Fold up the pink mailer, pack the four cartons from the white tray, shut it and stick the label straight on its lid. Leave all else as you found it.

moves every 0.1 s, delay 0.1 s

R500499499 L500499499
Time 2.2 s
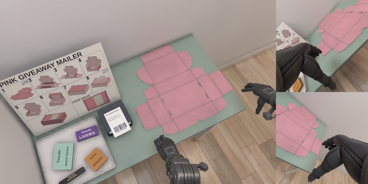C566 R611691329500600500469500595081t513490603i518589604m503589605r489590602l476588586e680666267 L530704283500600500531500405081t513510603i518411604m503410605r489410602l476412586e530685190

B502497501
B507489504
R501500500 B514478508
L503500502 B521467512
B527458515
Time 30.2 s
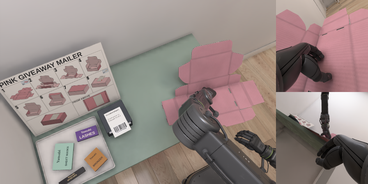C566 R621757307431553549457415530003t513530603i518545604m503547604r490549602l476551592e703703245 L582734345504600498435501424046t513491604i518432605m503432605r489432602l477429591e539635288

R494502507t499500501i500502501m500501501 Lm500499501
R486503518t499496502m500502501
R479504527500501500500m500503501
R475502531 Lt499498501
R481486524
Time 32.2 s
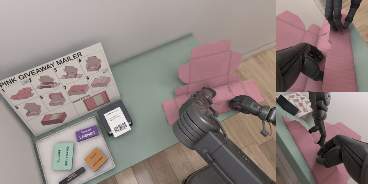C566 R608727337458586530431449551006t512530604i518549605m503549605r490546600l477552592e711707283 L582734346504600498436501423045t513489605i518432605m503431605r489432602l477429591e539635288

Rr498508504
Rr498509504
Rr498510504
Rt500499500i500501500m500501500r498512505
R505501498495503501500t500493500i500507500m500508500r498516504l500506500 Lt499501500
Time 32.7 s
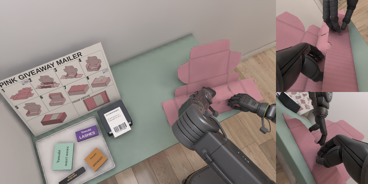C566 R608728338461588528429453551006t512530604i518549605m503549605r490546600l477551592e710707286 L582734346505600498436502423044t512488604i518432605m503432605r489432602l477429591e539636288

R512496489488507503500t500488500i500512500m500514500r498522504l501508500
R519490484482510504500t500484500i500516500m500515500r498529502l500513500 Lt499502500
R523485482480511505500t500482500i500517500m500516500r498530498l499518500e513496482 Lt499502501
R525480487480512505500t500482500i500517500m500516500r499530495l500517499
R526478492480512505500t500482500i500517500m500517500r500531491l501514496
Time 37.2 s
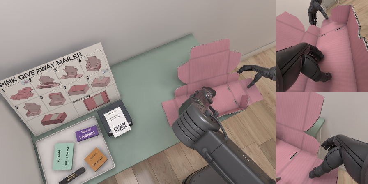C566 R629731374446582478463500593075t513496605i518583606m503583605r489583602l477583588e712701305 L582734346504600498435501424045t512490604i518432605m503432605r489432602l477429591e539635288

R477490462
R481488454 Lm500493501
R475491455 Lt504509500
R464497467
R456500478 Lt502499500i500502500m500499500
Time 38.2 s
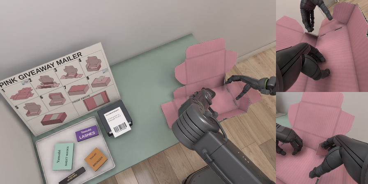C566 R611720355447582479463500593074t513496605i518581605m503583605r489583602l477583588e700707298 L582735345504600497435501424009t514467600i517449603m503440603r489433602l477429591e539635288

R539481505509494499500i500502500 Lt498530507i501481503m500488503r500497501l500500501
R547490503513492498500 Lt498527506i501479503m500485504r500495501l500499500
R551497505514492498500i499501500 Lt499519503i500482502m500487503r500497500l500499500
R551501505514492498500i499500500 Lt499518502i500486500m500489502
R551504506514492498500 Lt499520501m500490502r500501500
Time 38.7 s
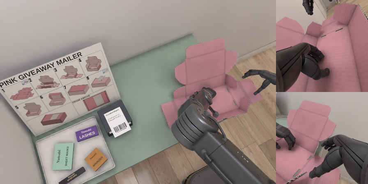C566 R630714358450586488455486588075t513496605i518583605m503583605r489583602l477583588e716701298 L583734346505600498435502424035t513479603i518429606m503433604r489430602l477429592e538636288

R550506506514492498500 Lt499521501i500502500m500491502
R548507506514493498500 Lt499522500i500507500
R533505505509495499500 Lt499521500
Lt499520500
R503500501501499499500
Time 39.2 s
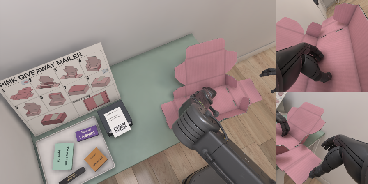C566 R649716361452588499446472579075t513496605i518583605m503583605r489583602l477583588e737688293 L583734346505600498436502424047t513490604i518431605m503431605r489431602l477429592e539636288

hold
Lt499513499
Lm500495502
Lt499511499
Lt499509499
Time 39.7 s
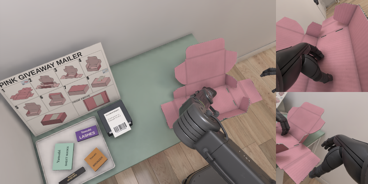C566 R650716361453588499445472579075t513496605i518583605m503583605r489583602l477583588e738687294 L583734346504600498435501424054t513496605i518431605m503429605r489431602l477429592e539635288

Lt499502499m500497502
R499500500 Lt500497499
Lt500495500m500499502
Lt500492500
Lt500491500m500501502
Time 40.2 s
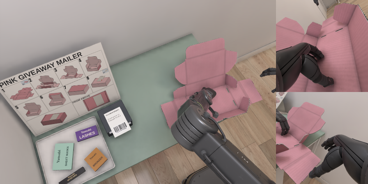C566 R649716361453588499445472579075t513496605i518583605m503583605r489583602l477583588e738687294 L582734345505600499435503424059t512501604i518431605m504428605r489431602l477429592e538636287

Lt500489500
R504504499503497502500t500501500i500499500r500499500l500499500 L500505498t500490500m500503502
R511512498509492505500t500512502i500494501m500497500 L500501498t500490500
R518519497512489507500t500502500i500499500m500499500e526465507 L500497498t501490500m500504502
R522520499513489507500t500512501i500494501m500496500e519473504 L500494498t501496500
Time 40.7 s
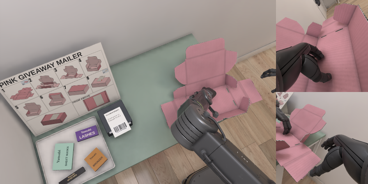C566 R651719361450587501442465573067t513502606i518580606m503582605r489583602l477582589e741684294 L582734345505600499435502424047t512489604i518431605m504428606r489431602l477429592e538636287

R523520502513491506500t500495498i500502499m500499500e502502487 L500491498t500501500m500504500
R523521502514491507500m500501500l500499501e480535467 L494490496500498500500t500503501m500502499
R523523501515488508500m500501500 L486492491500496500500m500500498
R523526499517486509500i500501500 L479494487500494500500
R520529500518486509500t500499500l500501500 L476495486500493500500
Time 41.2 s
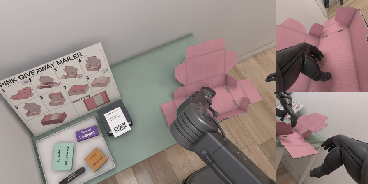C566 R662728362440579509436445554071t512498604i518581605m503581605r489582602l477581589e740687286 L580731344505600498438502422045t512489605i518431605m504432606r489431602l477429592e537632286

R514532501518486509500 L478501487500493500500
R508534502517486509500 L481507489500493500500
R503535501517485509500e468516528 L487511493499494500500
R501536501516486509500e471509537 L494512496
R500536501513489506500e475505539 L498511498
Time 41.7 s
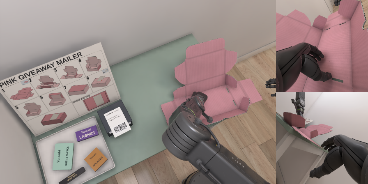C566 R666741363428567514437427526071t512497604i518581605m503581605r489582602l477581589e723701286 L572732339505600499445502416045t512489605i518431605m504432605r489431602l477429592e532631281

R500535502e477502536 L500511499
R497534501e480500530 L500508499
R492532499e479500525
R483526496e481503514 L499508499
R474517492 Lt500499500
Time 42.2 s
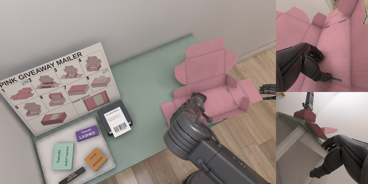C566 R665758363422561515440421511071t512497604i518581605m503581605r489582602l477581589e713702301 L571734339505600498447501415046t512491605i518431605m504432605r489431602l477429592e532633282

R469510490 L499508498m499499501
R468506488
R475503491 Lm499498501
R486501495 Lt500498500
Lm499498502
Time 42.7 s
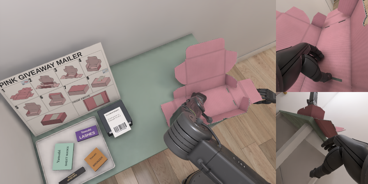C566 R653762359423562514439421511071t512497604i518581605m503581605r489582602l477581589e707705299 L571734339505600498446501416046t513491604i518431605m504432604r489431602l477429592e532633282

Lt500498500
hold
hold
Lt500497500
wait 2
R500500501 Lm499497502
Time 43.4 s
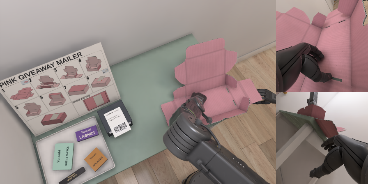C566 R653762359423562514439421511071t512497604i518581605m503581605r489582602l477581589e707705298 L571734339505600499446501416046t513491604i518431605m504432605r489431602l477429592e532633281

hold
hold
Lt500496501
hold
R499495500
R499481500499500499500
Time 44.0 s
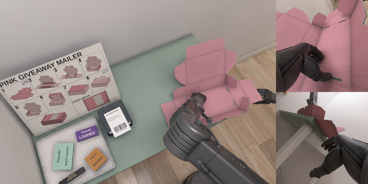C566 R653762359423562514439421511071t512497604i518581605m503581605r489582602l477581589e706705299 L571734339505600499446501416046t513490605i518431605m503432605r489431602l477429592e532633281

R498466500498500498500
R498456500497500498500
R496454499495500498500
R493459496492503495500e533487483 Lt500496500m498496502
R490463492488507492500e536483485
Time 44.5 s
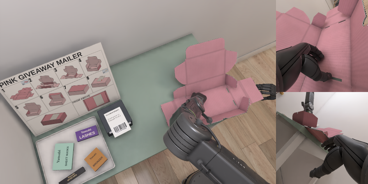C566 R652746359425565512436424515071t512497604i518581605m503581605r489582602l477581589e716703291 L571734339505600498446501416046t512490605i518431605m503432605r489431602l477429592e532633281

R488466489486509491500m500501500e538479489
R487465488487508491500 Lm499496502
R486463489491504490500
R487465490495500491500 Lt501496499
R491476493
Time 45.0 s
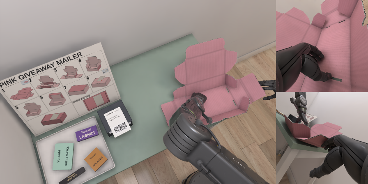C566 R648731355437578506428439534071t512497604i517581606m503581605r489582602l477581589e733693289 L571734339505600499446501416046t512490605i518431605m503432605r489431602l477429592e532633281

R495489497499499498500
R497497499499499500500
Ri501501500 Lm500496502
hold
R496498501501499500500i501502499
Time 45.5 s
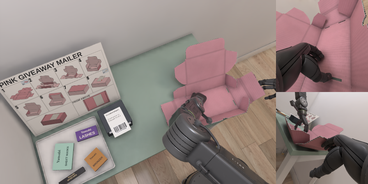C566 R646727353440580504426442534071t512497604i517581606m503582605r489582602l477581589e738687293 L571734339505600499446502416046t513490604i518431605m503432605r489431602l477429592e532634281

R487489502502497499500 Lm499495502
R477481502503496498500 Lt501495501
R470476499503494498500
R466478495504494498500i500502500e497488530
R464483490504494498500e493492529
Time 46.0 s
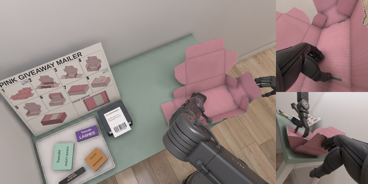C566 R638721353441581503423443528071t512497604i518580605m503582605r489582602l477581589e737685299 L571734339505600499446502416046t513490605i518431605m503432605r489431602l477429592e532634281

R463488488504494498500e488497526
R461492488503494498500e482504522
R463494489503494498500i500502500
R475496493
hold
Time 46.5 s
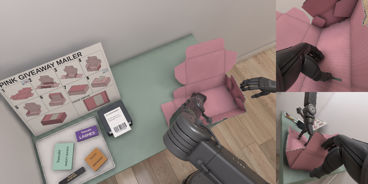C566 R623716348443582503419444518071t512497604i517581605m503582605r489582602l477581589e732685310 L571734339505600499446501416046t513490605i518431605m503432605r489431602l477429592e532633281

Ri501502500
hold
Ri501502499
R494502498501499499500i501502499 Lt501496499
R483504494502497499500
R471508490503495498500
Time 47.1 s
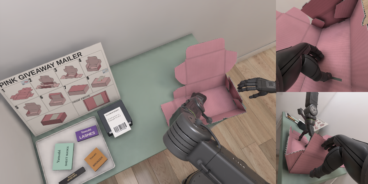C566 R620716348444583503419444516072t512497604i517582605m503582605r489582602l477581589e730685312 L571734339505600499446501416046t513490604i518431605m503432605r489431602l477429592e532633281

R466513488503494498500 Lt501495500
R467521489503494497500i502501500
R475529491504494497500
R486529494504495497500i500499500
R501513497502500497500i499498500
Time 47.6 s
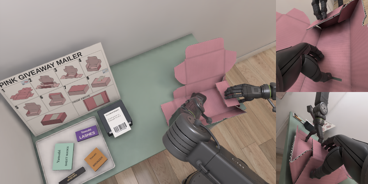C566 R608724343446584502416446506076t510495604i519583605m503583605r489582602l477581589e719692313 L571734339505600499446502416046t513490604i518431605m503432605r489431602l477429592e532634281

R513495499500505498500t504504501m501497500
R520483501500509499500i499497501 Lm500495502
R524477501500510499500t504503501m501496500
R525476502500510498500t501500500m500496500
R523479502499508498500t499499500i500497501m500498500
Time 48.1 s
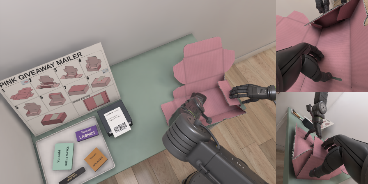C566 R615720343449586508415449513071t514498605i517583605m504581605r489582602l477581589e724691311 L571734339505600499446502416046t513490604i518431605m504431605r489431602l477429592e532634281

R515487501t499499500m499501500 Lm499495502
R507494501500503499500 Lt500496501
hold
hold
R499500500500500500500i500500499
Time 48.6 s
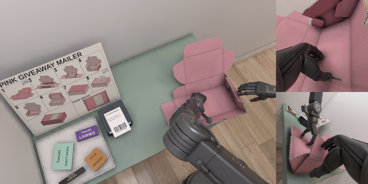C566 R620715344451587511415450519071t513497605i517580606m503581605r489582602l477581589e729689307 L571734339505600499446501416045t513489605i518431605m503431605r489431602l477429592e532633281

Re502495506
Ri500501499e507481520
Re510469531
Ri501502500e509465534 Lt500497500m499496502
Re505467531
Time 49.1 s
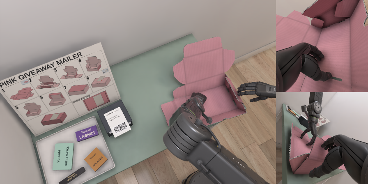C566 R620715344451587511415450519071t513497605i517580605m503581605r489582602l477581589e731684312 L571734339505600498447501416045t513489605i518431605m503431605r489431602l477429592e532633281

Re502470527 Lt500497499
Re500473523
Ri500501500e499476520
Re498479517
Re497482515
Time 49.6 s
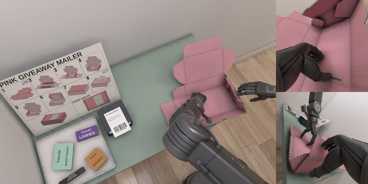C566 R620715344451587511416450519072t513497605i518582605m503581605r489582602l477581589e732671324 L571734339505600499446502416046t513490604i518431605m503432605r489431602l477429592e532634281

Re496483514
R499501499499501501500e497488510
R500503495498505504500
R501504491497510508500
R502505488496513511500 Lm499494501
